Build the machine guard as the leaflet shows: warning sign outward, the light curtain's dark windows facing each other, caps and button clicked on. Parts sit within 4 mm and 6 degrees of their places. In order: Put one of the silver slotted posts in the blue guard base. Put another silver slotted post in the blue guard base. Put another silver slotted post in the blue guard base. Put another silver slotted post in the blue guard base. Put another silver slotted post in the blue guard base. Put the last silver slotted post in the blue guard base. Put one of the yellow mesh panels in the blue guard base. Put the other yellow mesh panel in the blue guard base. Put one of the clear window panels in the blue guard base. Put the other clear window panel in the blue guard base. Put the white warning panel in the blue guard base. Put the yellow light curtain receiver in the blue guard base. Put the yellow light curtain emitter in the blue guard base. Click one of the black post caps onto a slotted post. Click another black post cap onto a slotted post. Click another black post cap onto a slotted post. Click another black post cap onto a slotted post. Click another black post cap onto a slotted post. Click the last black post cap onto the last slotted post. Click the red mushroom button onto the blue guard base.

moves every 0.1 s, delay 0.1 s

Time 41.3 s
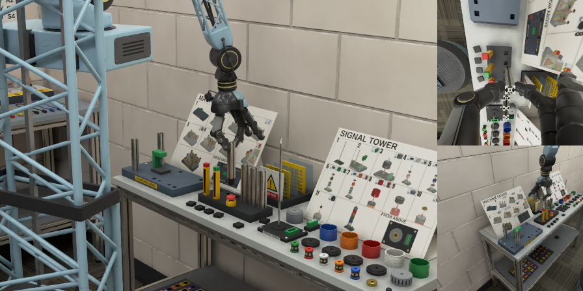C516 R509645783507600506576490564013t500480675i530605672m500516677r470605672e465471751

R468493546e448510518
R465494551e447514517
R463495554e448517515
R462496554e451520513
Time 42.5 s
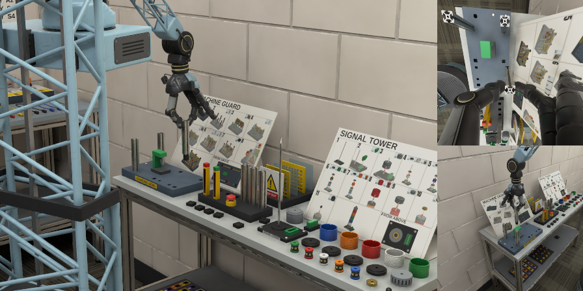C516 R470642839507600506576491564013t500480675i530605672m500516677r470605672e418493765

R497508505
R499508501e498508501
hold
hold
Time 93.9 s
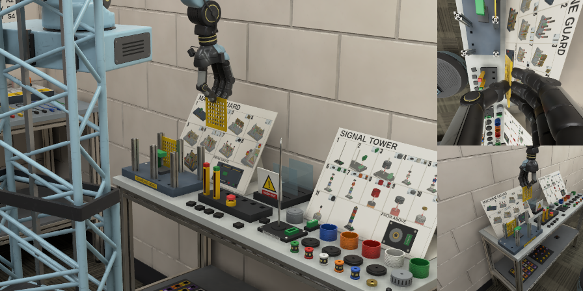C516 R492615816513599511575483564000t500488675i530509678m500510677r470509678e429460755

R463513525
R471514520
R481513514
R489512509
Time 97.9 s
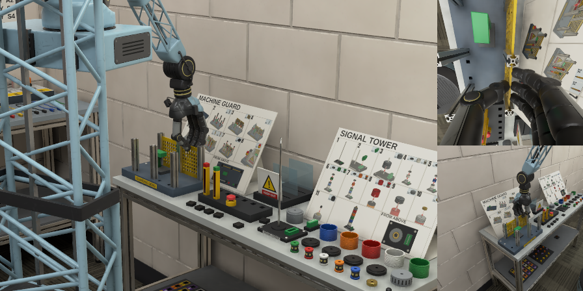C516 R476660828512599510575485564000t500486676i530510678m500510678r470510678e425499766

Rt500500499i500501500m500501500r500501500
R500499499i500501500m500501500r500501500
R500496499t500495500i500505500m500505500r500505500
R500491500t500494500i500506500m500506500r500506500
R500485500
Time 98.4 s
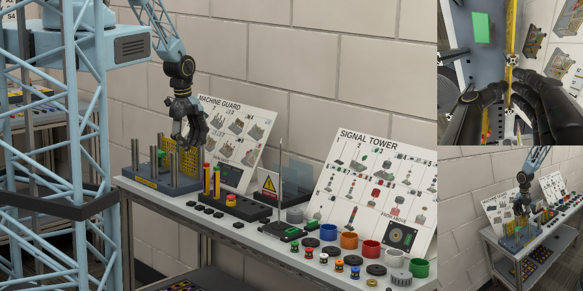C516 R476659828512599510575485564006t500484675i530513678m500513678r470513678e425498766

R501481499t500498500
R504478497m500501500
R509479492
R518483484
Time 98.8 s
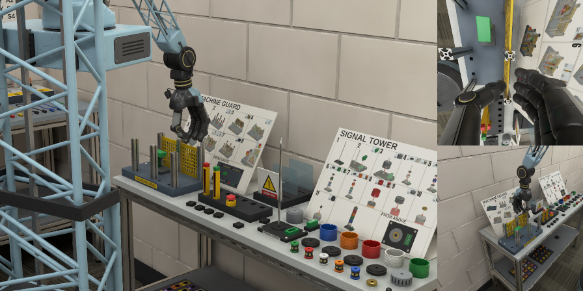C516 R477650826512599510575484564013t500480676i530517678m500517678r470517678e425489765

R527487476
R539492468500500500500
R548495463
R553499463501500499500
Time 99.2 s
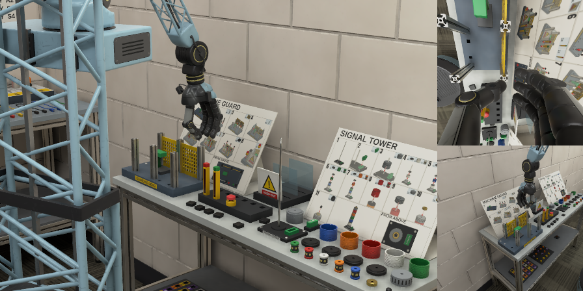C516 R492646814512599510575484564013t500481676i530517678m500517678r470517678e440481761

R554502466e550493488
R555505468501500499500e550499487
R556507471
R559508474501500499500
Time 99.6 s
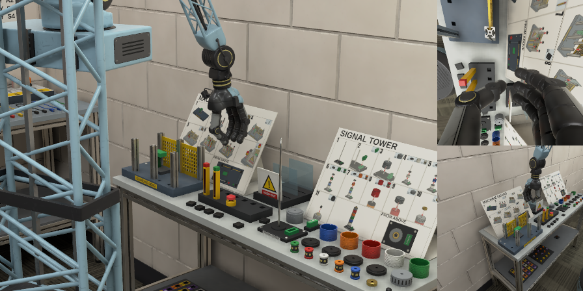C516 R512647802514598512575482564013t500481676i530517678m500517678r470517678e456479757

R560509477
R561510480501500499500
R561511484
R553513488501500499500
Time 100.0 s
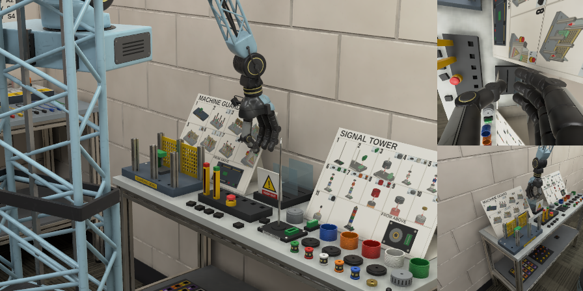C516 R538651793515598512575481564013t500481676i530517678m500517678r470517678e476483750

R542513492
R528511495
R517507497
R508503499
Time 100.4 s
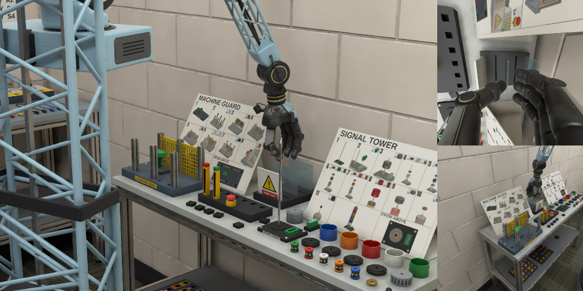C516 R554656789515598513575480564013t500481676i530517678m500517678r470517678e488492746

hold
hold
R499500500
R499501500501501500500
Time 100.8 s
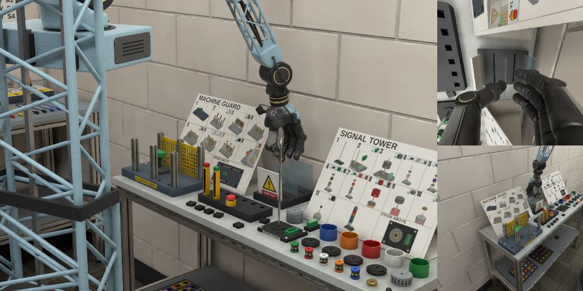C516 R555657789516598513575480563013t500481676i530517678m500517678r470517678e490493745

R498505498502500498500
R496509497503500497500
R497515497502500497500
R499517499t500501500i500498500m500498500r500498500
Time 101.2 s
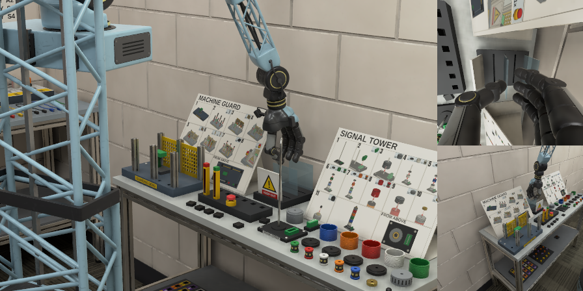C516 R554659789518597516574476562013t500481676i530517678m500517678r470517678e491493744

R500516500t500504500i500495500m500495500r500494500
R500512500
R500506499t500504501i500495500m500495500r500494500
Rt500504501i500495500m500495500r500494500
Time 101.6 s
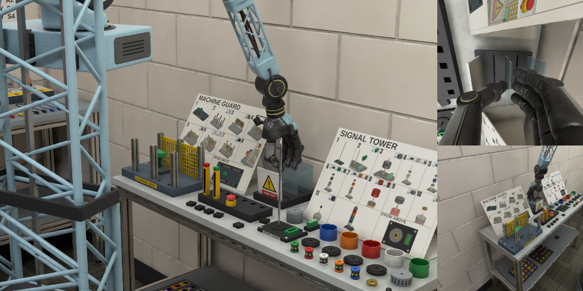C516 R554665788519597516574475562005t500484676i530513678m500513678r470512678e493499744

Rt500505500i500495500m500495500r500495500
Rt500503500i500495500m500495500r500499500
Rt500509496i500496498m500496498r500495497
Rt500518491i500492496m500492496r500490495
R500499500t500525486i500489494m500489494r500486493
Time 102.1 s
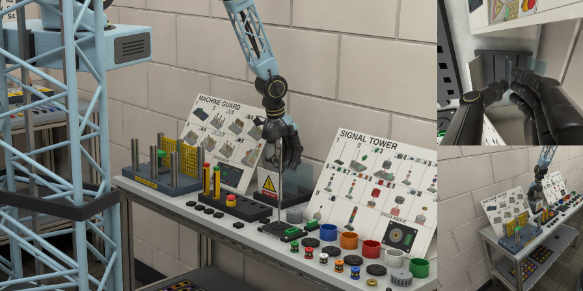C516 R554665788519597516574475562000t500485677i530509679m500509679r470510679e493499744

R500493500r500487494
R500484500t500524488i500488495m500488495r500486494
R500472500t500523488
R499461500
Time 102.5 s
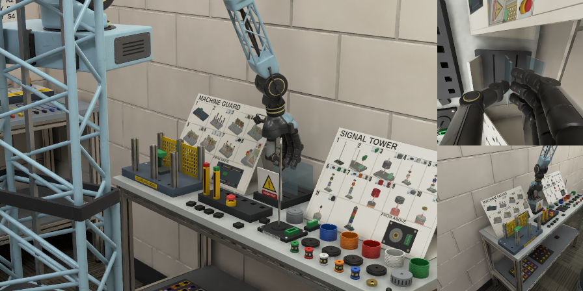C516 R554663789519597516574475562000t500487675i530509678m500509678r470509678e492496744

R496453502500499500500
R490448503500498501500e482456499
R482447505499496501500e476453499
R472449508499493501500e474453498
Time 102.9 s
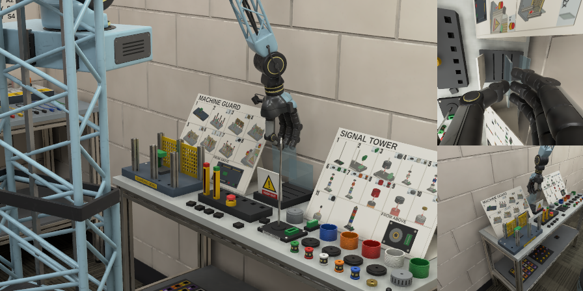C516 R552644789519597517573475563000t500487675i530509678m500509678r470508678e488480742

R461455512499490501500
R453462515499488501500
R445470519498485501500
R441476522498483501500
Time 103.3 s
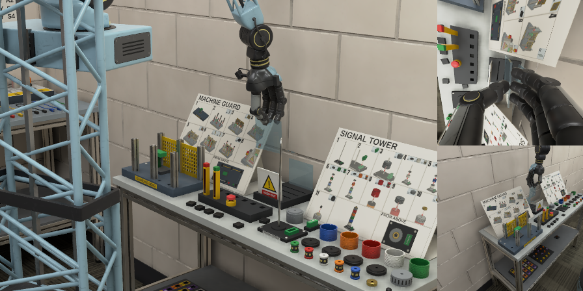C516 R537625794516597519564475573000t500487675i530509678m500509678r470508678e478461741

R440481524498480501500
R442485524498478501500
R442490525498475501500
R443493527498473501500
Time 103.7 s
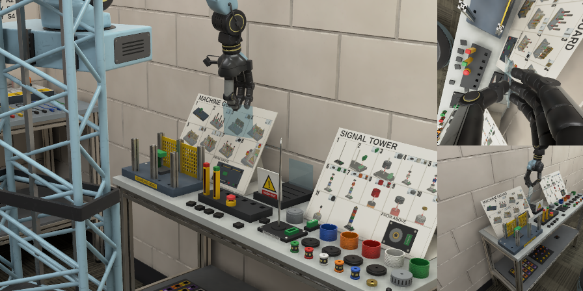C516 R513617803510597520542478588000t500487675i530509678m500509678r470508678e466452742

R444495528498470502500
R445497529498468501500e487503507
R446500530498470501500e484508510
R445502533498472501500e482511512
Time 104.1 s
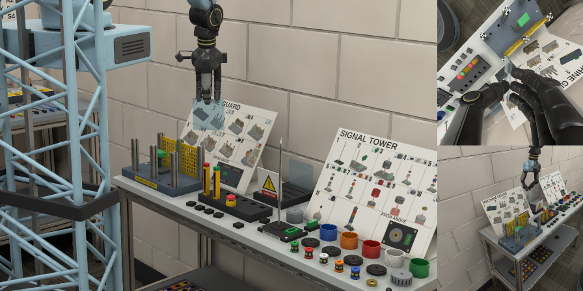C516 R489614815501598519501481598000t500487675i530509678m500509678r470508678e459451744

R446503534498474500500e481514514
R447504534499476500500e478516515
R448506535499479500500
R449506537499482500500
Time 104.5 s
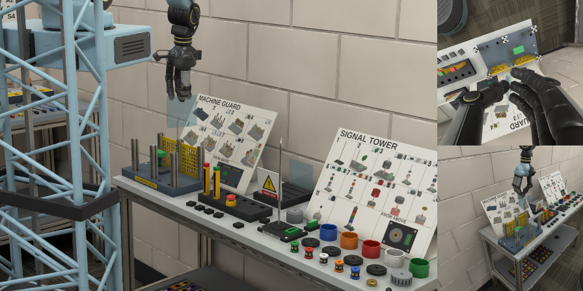C516 R466616829494599515464484592000t500487675i530509678m500509678r470508678e450457750

R452507536500485500500
R457507533500487500500
R465507527500489500500
R473508522500492500500
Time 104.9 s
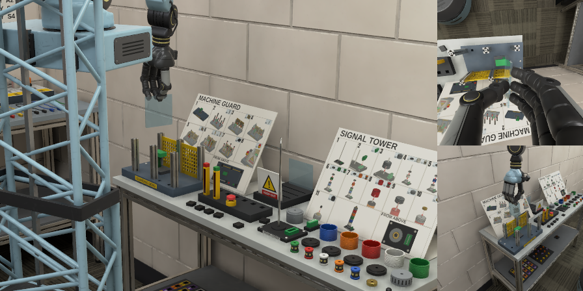C516 R446619844491599512443485581000t500487675i530509678m500509678r470508678e440467756

R482510515501495500500
R490509509501497500500
R496509503
R499508501
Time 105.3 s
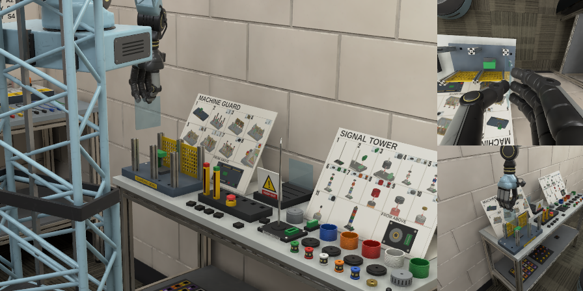C516 R437623851491599511436486576000t500487675i530509678m500509678r470508678e436474760

hold
hold
R500499500
hold
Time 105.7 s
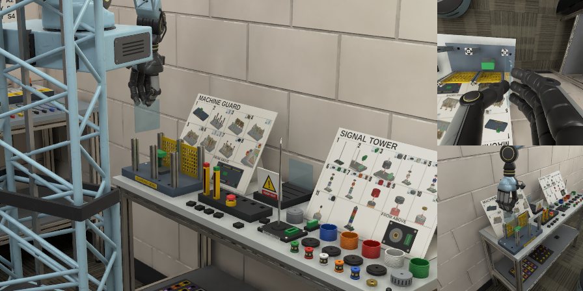C516 R437625851490599511436485576000t500487675i530509678m500509678r470508678e436476760

R500501500500499500500
R501505499501498500500
R501509498501498500500
R501511498i500487494m500488494r500487495
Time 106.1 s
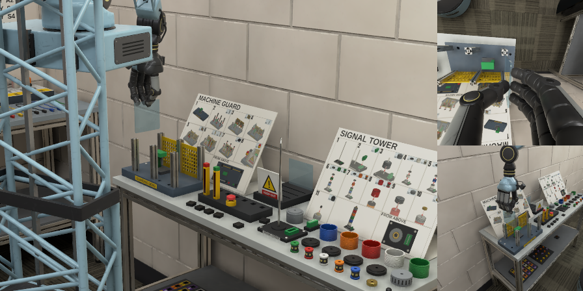C516 R437626851490599511435485575000t500487675i530509678m500509678r470508678e436477761

R500510499
R500509500
R500508500
R501506500
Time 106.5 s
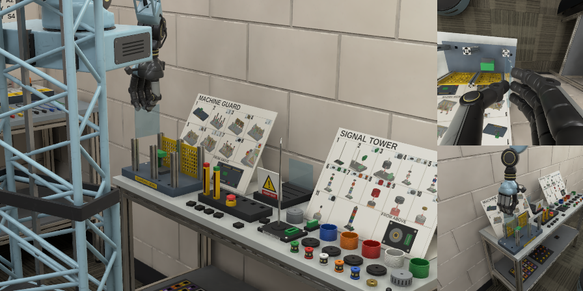C516 R437630851490599512434485574000t500487675i530509678m500509677r470508678e437480761

hold
hold
hold
hold
R500504500
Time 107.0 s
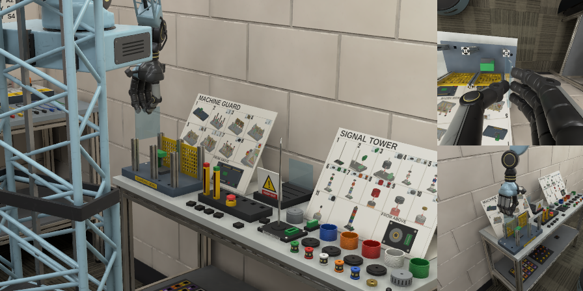C516 R437632851490599512434485574000t500487675i530509678m500509677r470508678e437481762

R500510499
R500517499
R500522500
R500528500
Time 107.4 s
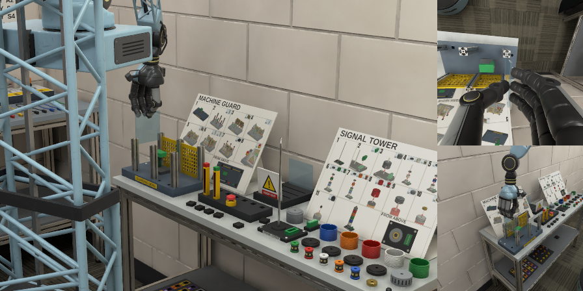C516 R437637851490599512434485574000t500487675i530509678m500509677r470508678e437484762

R500530500
R500532499e499527505
R500530499e496526505
R500528499e498525504
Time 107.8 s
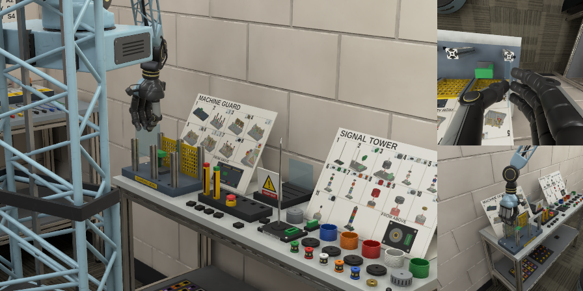C516 R437649851490599511435485574000t500487675i530509678m500509677r470508678e437495765

R500524500
R500519499
R500512500
R500506499
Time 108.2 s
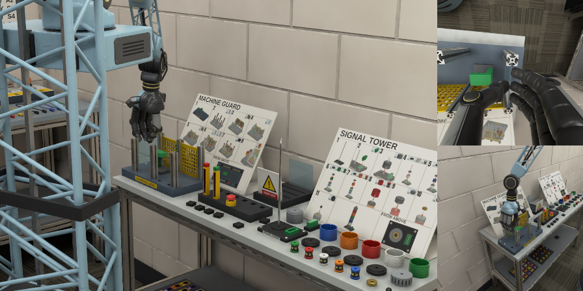C516 R437659851490599511435485574000t500487675i530509678m500509677r470508678e437504766

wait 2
Rt500517492i500490496m500491496r500490496
R500500500t500506498i500497499m500497499r500497499
Rt500499500i500501500m500501500r500501500
hold
R500500500t500499500i500501500m500501500r500501500
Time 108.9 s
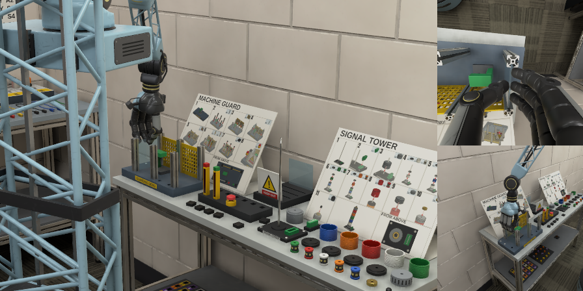C516 R437659851490599512434485574002t500485676i530511678m500510678r470510679e437505766

R500499500
R500496500t500497500i500503500m500503500r500503500
R500493500t500494499i500506499m500506499r500507499
R500487500t500494500i500506500m500506500
R501484499t500497500i500504500
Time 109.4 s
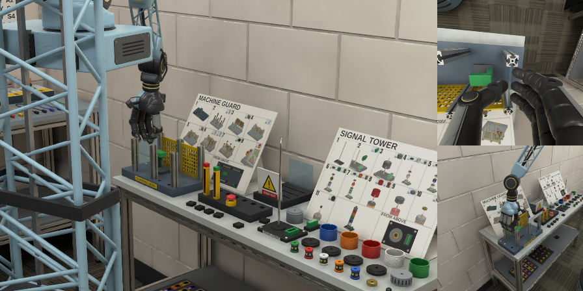C516 R437658851490599512435485574006t500483676i530513678m500513678r470513678e437504766

R504483495m500502501
R508484489500502500500t500501500
R515484479500504500500
R522484470500506500500
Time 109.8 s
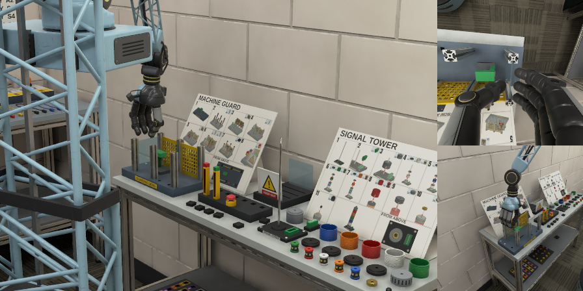C516 R438652849490599512435484575014t500480676i530517678m500517678r470517678e438496765

R532485460500508501500
R539486453500511501500
R545487452500513500500
R546487455499515500500
